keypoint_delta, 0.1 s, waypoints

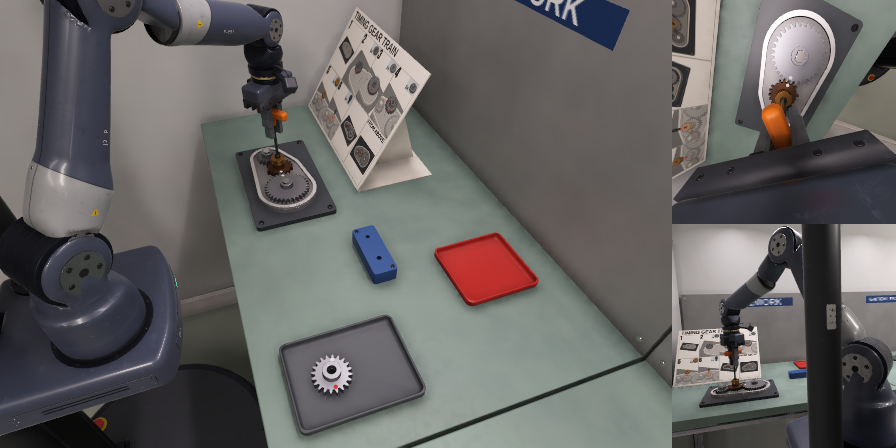R -148 530 853, 0 100 0, -56 0 -83, 17. Base. Camera 664, -1 69 72, 100 2 0

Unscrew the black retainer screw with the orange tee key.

R500500500491499486510499515 B500500500
